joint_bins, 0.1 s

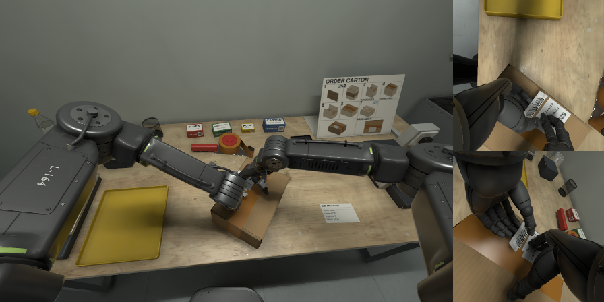R joints 76 40 -99 109 67 -60 20, 444 -94 1013, -19 -26 -95, 56 76 -32, 81, tips 13 -11 103, 17 88 105, 4 90 105, -10 90 102, -24 88 86. L joints 89 13 -119 115 51 -66 -105, 433 -33 1022, 70 -47 -54, 34 -45 83, 26, tips 12 -20 104, 17 -59 105, 4 -59 105, -11 -59 102, -23 -61 92. Torso joints 892. Base. Head 0 49. Camera 133 -1 1559, 66 0 -75, 0 -100 0

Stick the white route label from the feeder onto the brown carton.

128 128 128 127 128 128 128 255 128 128 128 128 128 128 128 128 128 128 128 128 128 128 128 128 128 128 128 128 128 128 82 128 128 128 128 128 128 128 128 128 128 128 128 128 128 128 128 128 128 128 128 128
